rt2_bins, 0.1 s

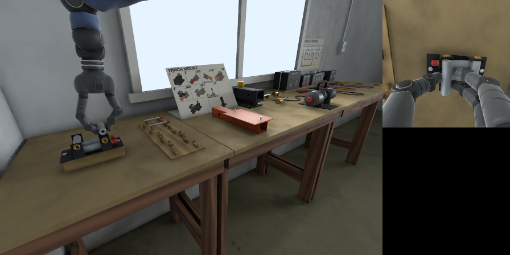R 790 262 115, -1 10 -100, -20 98 10, 16, tips 0 -19 176, 15 19 178, -15 19 178. Camera 177 155 311, 88 -30 -37, -34 -94 -5

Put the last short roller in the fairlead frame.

0 129 129 126 129 130 128 253 128 128 128 128 128 128 128 128 128
